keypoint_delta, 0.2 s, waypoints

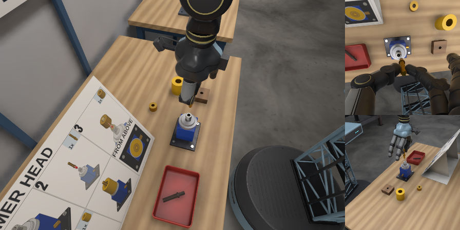R 63 401 352, 2 100 6, 40 -6 91, 6, tips 0 -15 175, 30 97 176, 0 14 177, -30 95 176. Camera 618, 2 82 57, 100 -2 0

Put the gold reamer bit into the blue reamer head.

R498516493501500504496501493t500512495i500498500m500480491
